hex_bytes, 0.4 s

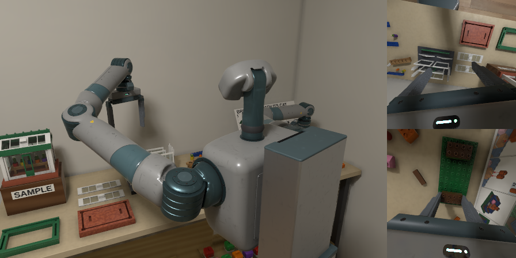R 583 732 1521, 0 100 0, -38 0 92, 62. L -293 438 1209, 0 100 0, -78 0 -63, 128. Base. Camera 1561, -1 35 94, 100 2 0

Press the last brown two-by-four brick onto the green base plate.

80881D82B800800800968800800800800800800000800800800
